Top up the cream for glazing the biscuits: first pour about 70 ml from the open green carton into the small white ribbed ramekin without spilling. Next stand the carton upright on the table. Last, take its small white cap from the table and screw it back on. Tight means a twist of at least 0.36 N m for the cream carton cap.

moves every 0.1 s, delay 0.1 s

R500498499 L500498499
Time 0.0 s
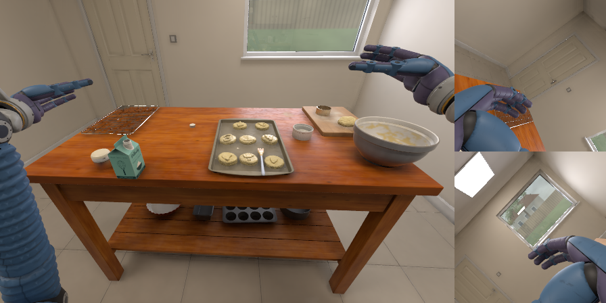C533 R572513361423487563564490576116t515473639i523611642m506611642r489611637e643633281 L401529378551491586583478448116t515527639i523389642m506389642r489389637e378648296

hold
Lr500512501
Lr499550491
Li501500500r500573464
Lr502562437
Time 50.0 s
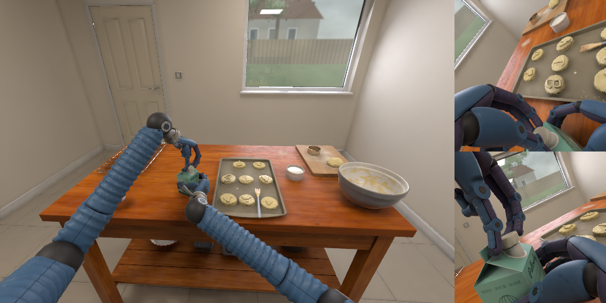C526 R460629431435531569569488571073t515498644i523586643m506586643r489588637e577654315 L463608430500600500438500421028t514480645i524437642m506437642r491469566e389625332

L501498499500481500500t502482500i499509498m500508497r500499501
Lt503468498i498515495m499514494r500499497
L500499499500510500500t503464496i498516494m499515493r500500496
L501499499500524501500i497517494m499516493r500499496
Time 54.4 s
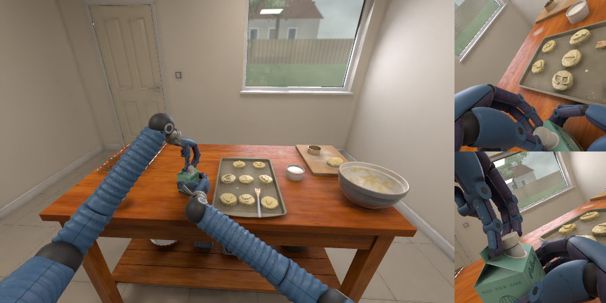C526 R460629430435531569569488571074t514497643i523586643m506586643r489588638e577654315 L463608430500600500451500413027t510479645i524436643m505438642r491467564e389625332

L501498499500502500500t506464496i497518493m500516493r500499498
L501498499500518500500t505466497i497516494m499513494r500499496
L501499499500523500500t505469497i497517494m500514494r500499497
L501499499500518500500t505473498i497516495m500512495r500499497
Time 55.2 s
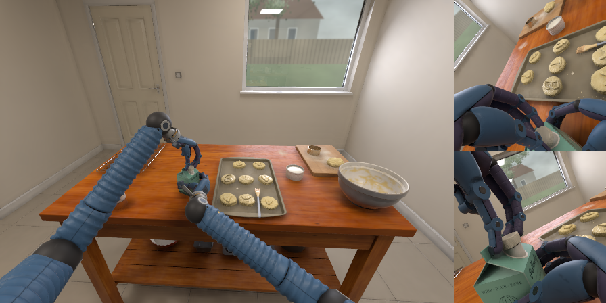C526 R460629430435531569570488571074t514497643i523586643m506586643r489588638e577654315 L463608430500600500429500429022t514477644i525438643m506442641r491466560e388623333

L501499498500508500500t499491500i499506498m500503499r500500499
Rt503533504i498475495m500485497r500495499 L501499498500505500500t499500500i501500500m500500499r500501502
Lt498500500m500499500
L501499499500502500500t498501500i500499500
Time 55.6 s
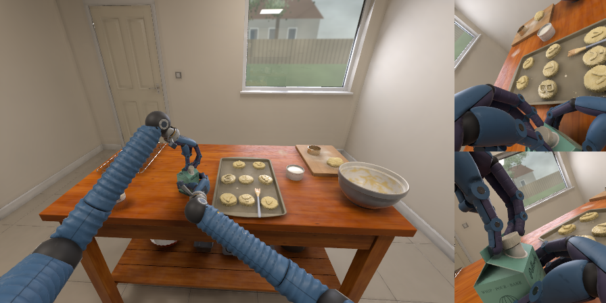C526 R460629430435531570570488571073t515498644i523586643m506586643r489587638e577654315 L463608430500600500423500436024t515478645i525437643m506440642r491466560e388623333

L501499499m500499500
Lt498501500i499499500
L501499498500494500500t498505500i500496500m500496500
L501499498500481500500m500496500
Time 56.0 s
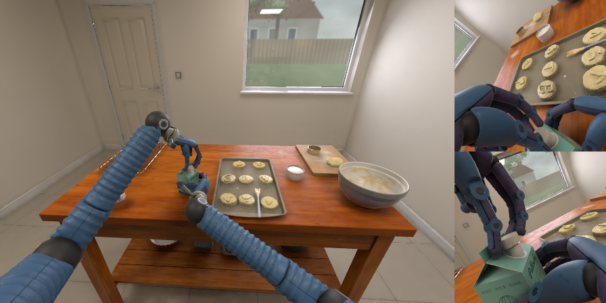C526 R460629430435531569570488571072t515499645i523586643m506586643r489587638e577654315 L463608430500600500423500436027t514479645i525436643m505439642r491466561e388623333

L501499499500472500500t499505499m500496499
L501497499500470500500t500501500m500498500r500501502
L501497499501476501500t502498500i499506500m501504501r500503510
Rt501530502i499475495m500484497 L502497499501487501500t502495500i499507499m501503501
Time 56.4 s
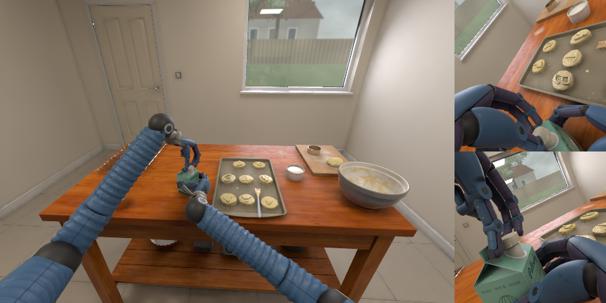C526 R460629430435531569569488571072t516499645i523586643m506586643r489587637e577654315 L463608430501600500452500412035t513484644i525433643m506434641r491467562e388625332

L502498499500502500500i499507499m501505500r500501507
L501498499500518500500t501500500i499505500m500504500
L500498499500528501500t501490501i499506498m500505498r500499499
L501498499500531500500t501479500i498510496m499508496r500500496
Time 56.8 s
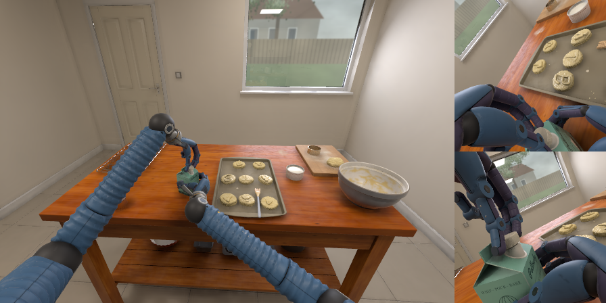C526 R459629430435531569569488571073t515498644i523586643m506586643r489587637e577654315 L463608430500600500444500417028t515482644i524439643m507440642r491469571e388624332

L501498498500525500500t500490500i499504498m500503498r500500498
L501498498500514500500t500502500i500499501m500499501r500501502
L501498499500498500500t500503500m501498501r500500503
L501498499500482499500t500503500i500499500
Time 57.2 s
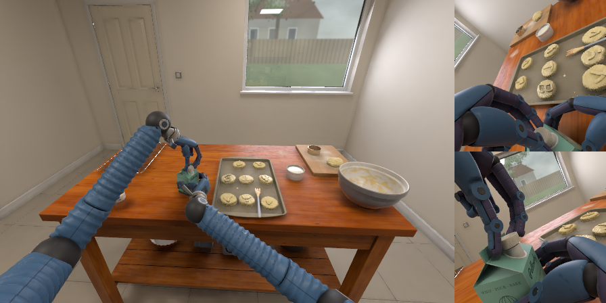C526 R460629430435531569569488571073t515498644i524586643m506586643r489587637e577654315 L463608430499600500423500437027t515481645i524438643m506439642r491469570e388622333

L501499498500472500500t500502500i500499500m500498500
L501499498500469500500t500502500i500498500m500498500
L501498499501476500500t500497500i500504499m499504499
L501497499501487500500t500495500i500505499
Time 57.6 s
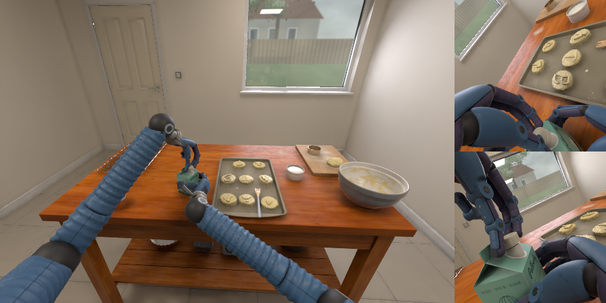C526 R460629430435531569569488571073t515498644i523586643m506586643r489587637e577654315 L463608430500600500452500412032t515484645i524436643m507437643r491469571e388624332

L501497499500502500500
L501498499500518501500t500495501i499504499
L501498499500528501500t501482500i498509496m500508496r500499497
L501498499500530500500t501470499i497515494m500513494r500500496
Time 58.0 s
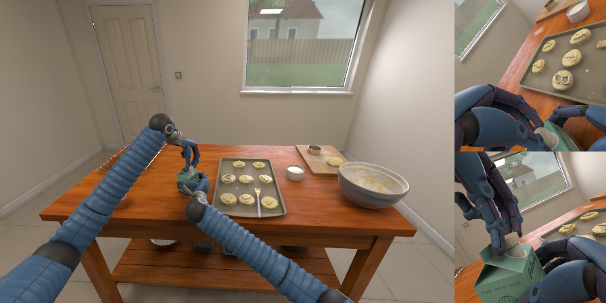C526 R459629430435531569569488571073t515498644i524586643m506585643r489587637e577654315 L463608430499600500443500418027t515481645i524439643m506440642r491469571e388624332

Rt500531503m500485497 L501498499500523499500t501469498r500500496
L501498499500512499500i498516494m500514494r500499496
Lt503473498m500513494r500499496
Lt503475499i498515495
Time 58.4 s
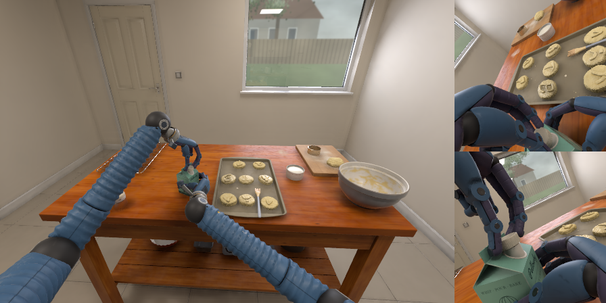C526 R460629430435531569569488571072t515499645i524586643m506585643r489587637e577654315 L463608430500600500423500436024t514478645i524440642m506440642r491468565e387622333

Lt503476499i497513495r500499497
Lt502483500i498510497m499509496
L501498498500501500500t500494500i499503499m500503499r500500501
L501498498500500500500t499500500i501500500m500499500
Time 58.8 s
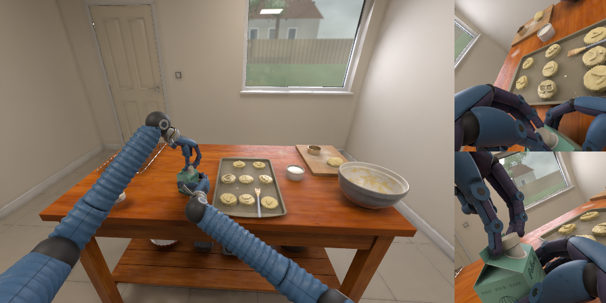C526 R460629430435531569569488571071t515499645i524586643m506585643r489587637e577654315 L463608430500600500423500436024t514479645i524440643m506440642r491466562e387622333

L501498499500489500500t500501500i500499500
L501498499500476501500e503508497
L501498499500470501500t501500500i500499499m500499499
L501498499501472500500t501496501i499504499m500503499r500501507
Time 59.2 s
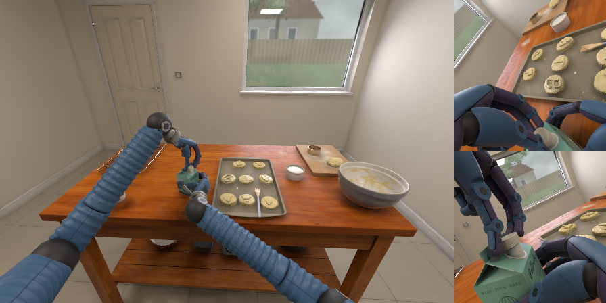C526 R460629430435531569569488571071t514499645i524586643m506585643r489587637e577654315 L463608430500600500439500421028t514481644i525438643m507438643r491467564e387623332

L501498499501481500500t502485500i498509497m500508497r500501504
Lt502473499i497514495m499512495r500500499
L501498499500510501500t503465497i497516494m499514494r500499496
L502498499500525500500t504469498m499512494r500499496
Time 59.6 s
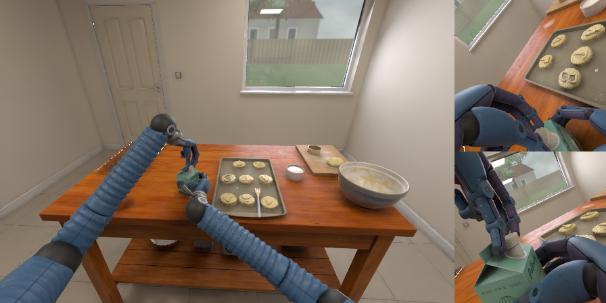C526 R459629430434531569569488571071t514499645i523586643m506585643r489587637e577654315 L463608430500600500456500410024t513479644i524440642m506441641r491468566e388625332

Rt501529502r500495500 L501499499500530500500t504473499i497515495m500512495r500499497
L501499499500528500500t503481500i498511497m500509496
L501499499500519500500t501494500i499504499m500503499r500500501
Lt499500500i500500499m500499500
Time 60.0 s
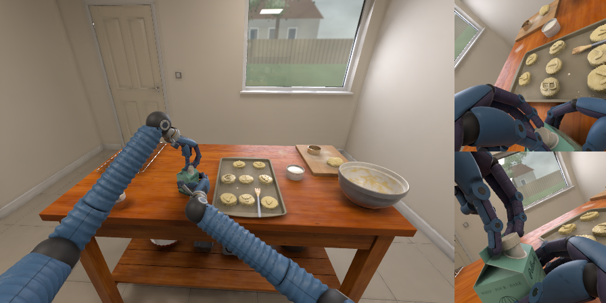C526 R460629430435531569569488571072t514499645i524586643m506585643r489587638e577654315 L463608430500600500425500434023t514478645i525439643m506440642r491467562e387622333

L501499499500490500500t498501500i500500499
L501499498500476500500i500499500m500499500
L501499498500470500500t499500500i500499500m500499500
L501498499501471500500t503495500i499502499m501502499r500502506
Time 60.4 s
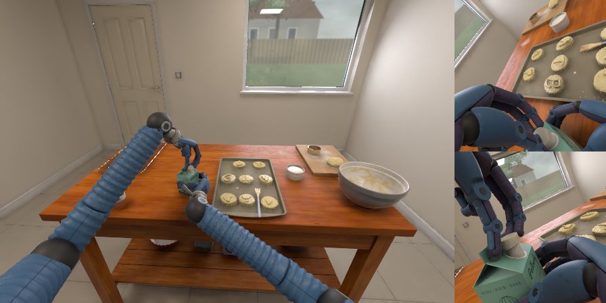C526 R460629430435531569569488571072t514498645i524585643m506585643r489587638e577654315 L463608430500600500438500421027t511480644i525438642m506439642r491467564e387623332

L501498499501481500500t504484500i498508497m500507497r500501503
Rt502529503 Lt505472499i497513496m500512495r500500499
L501498499500510500500t504468498i497515495m499513494
L501498499500524500500t504470498m500513495r500499496
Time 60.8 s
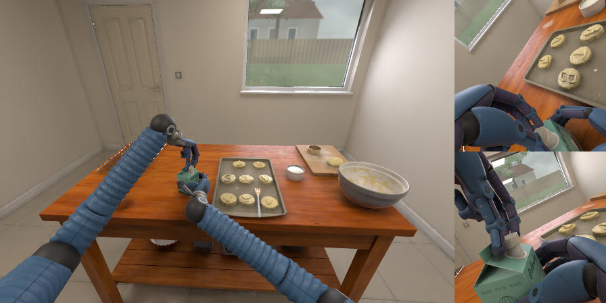C526 R460629431434531569569488571072t515499645i524585643m506585643r489587638e577654315 L463608430500600500456500410023t512478644i524439642m506440641r491468566e387624332

L501498500500530500500t503474499i498514496m500512496r500499497
L501498500500528500500t503477499i498513496m500511496r500499497
L502499499500517500500t503479500i498512497m500510496r500499497
Lt502482500i498510497m500508496r500499497
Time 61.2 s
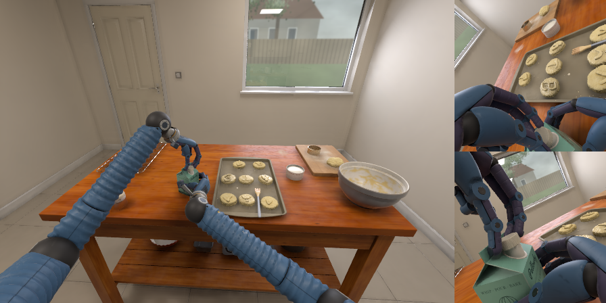C526 R460629430435531569569488571071t515500645i524585643m506585643r489587638e577654315 L463608430500600500425500434023t514477644i524439642m506441642r491466562e387622333

L501499498500502500500t500483500m500507497r500499497
L501499499t499484500i498509497r500499498
L501499499t499485500r500499498
Lt498485500m500506497
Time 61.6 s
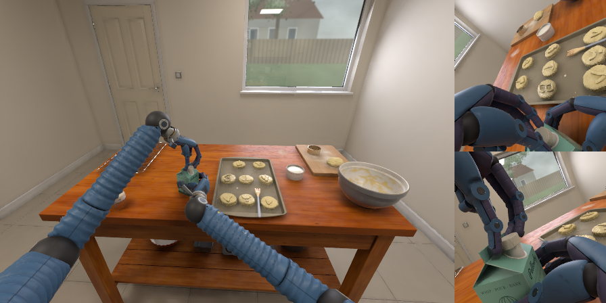C526 R460629430435531569570488571071t515500646i524585643m506585643r489587638e577654315 L463608430500600500423500436023t515478645i524439643m506441642r491465558e387621333

L501499498500499500500t499492500i499504499m500503499
L501499499500498500500t501500500i501500500m500501500r500501501
L501499499500497500500t501501500i500499500m500499500
L501499499501497500500t500501500
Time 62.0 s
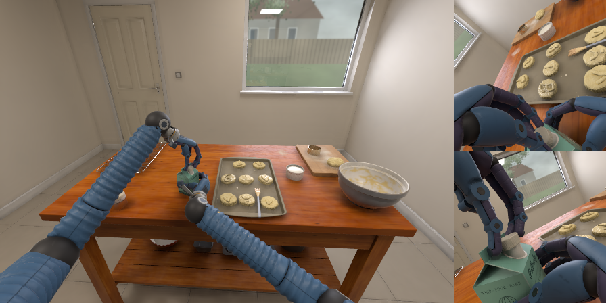C526 R460629430435531569570488571071t515500646i524585643m506585643r489587638e577654315 L463608430500600500424500434025t515479645i524438643m506440642r491465558e387621333

Rt500527502m499485497 L501498498501492500500i500499500m500499500
L501498498500484500500t500501500i500499500m500499500
L502498499500483500500t501504500i500495500m500495500
Lt501504500m500495499
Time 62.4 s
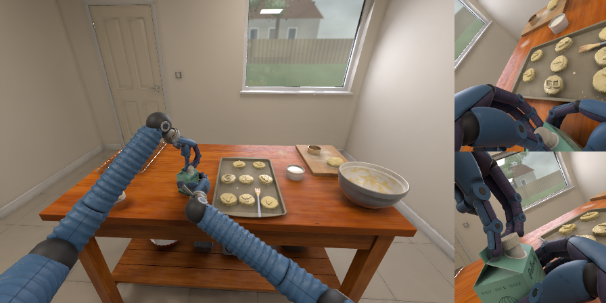C526 R460629430435531569569488571071t515500645i523585643m506585643r489587638e577654315 L463608430500600500436500423029t514481644i524436643m506439642r491466559e386622332

Lt501504500i500497500m500497500
Lt500501500m500499500r500500501
Lt500499500m500499500r500502506
L501498498500498500500i500501499r500502507
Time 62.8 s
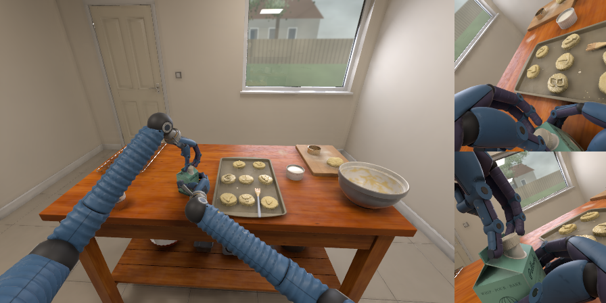C526 R459629430435531569569488571071t515499645i523585643m506585643r489587638e577654315 L463608430500600500439500421037t515485644i524432643m506435642r491466559e386623332

L500499497500494500500m501499500r500501507
L500499497500489500500t500499500i500504499m501501500r500501507
L501499497500485500500i500501500m501500500
L501498498500485500500t500493500i499503499m500503499r500501502
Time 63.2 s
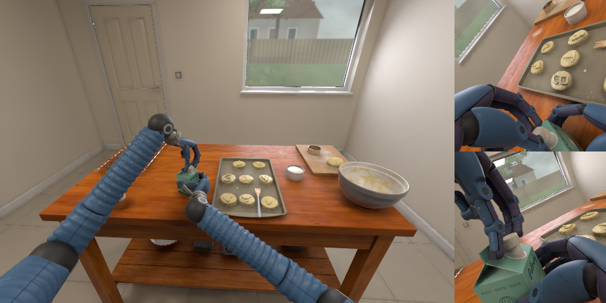C526 R460629430435531569569488571071t515499645i523585643m506585643r489587638e577654315 L463608429500600500448500414034t515484644i524435642m507434642r491468569e386623331

L501498499500490501500t500499500i500501500m500501500r500500501
Rt501526502i498476496m500486497 Lt500498500i500501500
Lt500493501i499504500m500503500r500500498
Lt501486500i499506498m500506498r500500496
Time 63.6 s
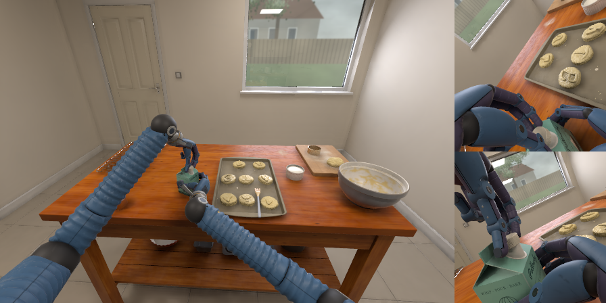C526 R459629430435531569569488571072t515498645i523585643m506585643r489587638e577654315 L463608429500600500459500409031t515481644i524436642m507435642r491468571e387624331

Lt501485500i499507498m499506498
Lt501484500i499508498m499506498r500499496
L501498499t501481500i498510497m500508497r500499496
Lt501477499i498511496m500509496
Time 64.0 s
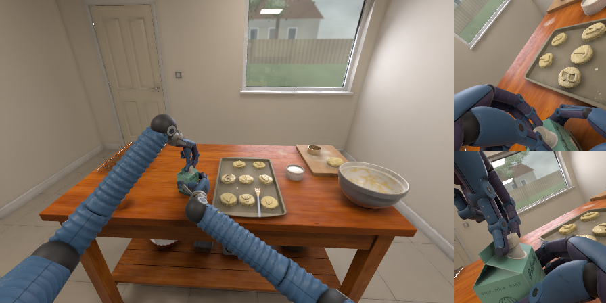C526 R459629431435531569569488571073t514498644i523585643m506585643r489587638e577654315 L463608429500600500459500409025t515478645i524437642m506438641r491468565e387624332

Lt501474498i498513495m500511495r500499497
Lr500499497
Lt502470498i498514495m500512495r500499497
L501498499500502500500t503467497i497516494m500514494r500499497
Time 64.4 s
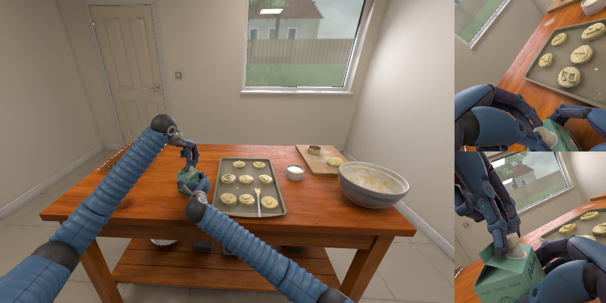C526 R459629431435531569569488571073t514497644i523585643m506585643r489587638e577654315 L462608429500600500459500409024t514477645i524438642m506438641r491466561e387624332

L501498499500505500500r500499497
L501499499501506500500r500498498
L501499499501507500500t503471498i498515495m499513495
L501498499500507500500t504467497i498517494m499514494
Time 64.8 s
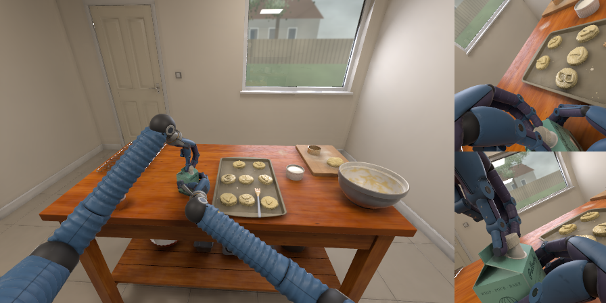C526 R460629431435531569569488571073t514497644i523585643m506585643r489587638e577654315 L462608429500600500453500412024t514476645i523437642m506438641r491465558e387624331

L501498500500507500500
L502499500500507499500
L502499499500508499500
L501499499500508500500
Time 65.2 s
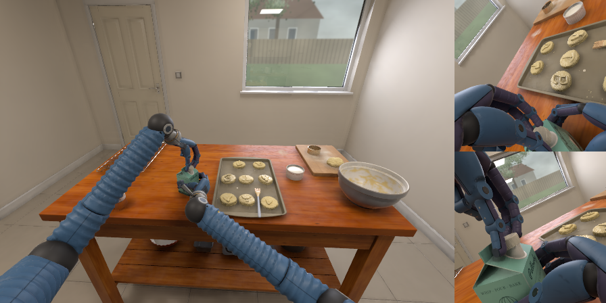C526 R460629431435531569569488571073t515497644i523585643m506585643r489587638e577654315 L463608429500600500444500417023t514476645i524438642m505438641r491464558e386623331

L501499499500507500500
L502499499500507500500
Rt501527502 L502499499500507500500
L502499499500507500500
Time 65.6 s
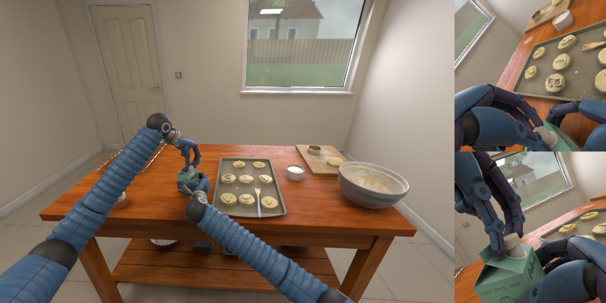C526 R460629431435531569569488571073t515497644i523585643m506585643r489587638e577654315 L462608429500600500436500423023t514475645i524437642m505438641r491464558e386623332

L501499499500507500500
Rt501527503i498477496m500487497r500496500 L501499499500508500500
L501499499500508500500
L502499499500507500500
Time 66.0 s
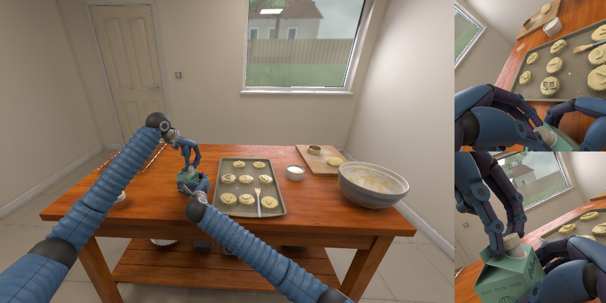C526 R460629430435531569569488571075t514495643i523585643m506585643r489587638e577654315 L462608429500600500428500431023t515475645i524437642m505438641r491464558e386622332

L502499499500507500500
L502499499500507500500
L501499499500508500500
L501499499500506500500
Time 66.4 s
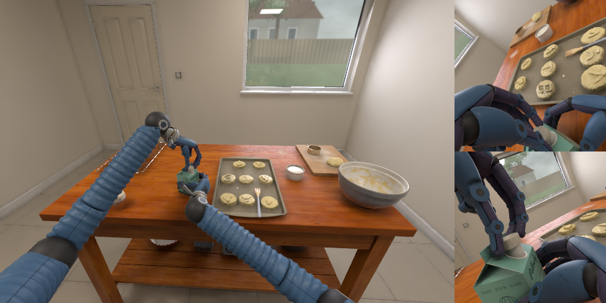C526 R460629430435531569570488571076t514495643i523585643m506585643r489587638e577654315 L462608429500600500421500438023t516475646i524437642m505439641r491464558e386621333

Lt500468496
L502499498500501500500
hold
hold
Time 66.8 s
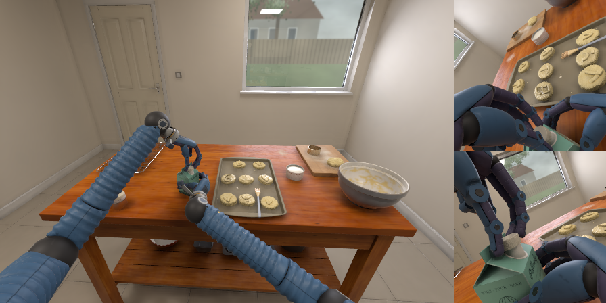C526 R460629430435531569570488571076t514495643i523585643m506585643r489587638e577654315 L462608429500600500419500441023t516475645i524437642m505439641r491464558e386621333

L501499499500499500500t500476498i497514495m501509496
L501499499500498500500t500492500i499505499m500503499
L502499499500497500500t500501500i500499500m500499500
L502499498500495500500
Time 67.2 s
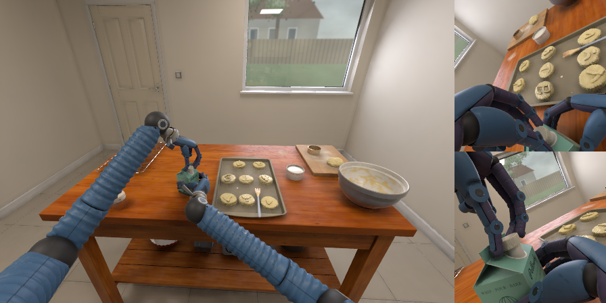C526 R460629430435531569570488571076t514495643i523585643m506585643r489587638e577654315 L462608429500600500420500440024t516477645i524437642m505438642r491464558e386621333

L502498498500487500500i500499500m500499500
L501498499500479500500t500499500i500499500m500499500
L501498499500483500500t500501500i500497500m500498500
hold
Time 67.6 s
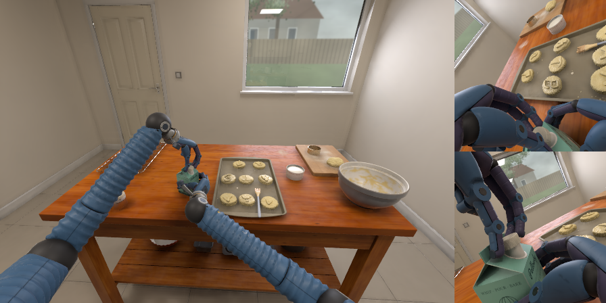C526 R460629430435531569569488571076t514495643i523585643m506585643r489587638e577654315 L463608429500600500434500425028t515479645i524435642m505436642r491464558e386622332

Rt502529504
Lt501500501
hold
L501498499500497500500
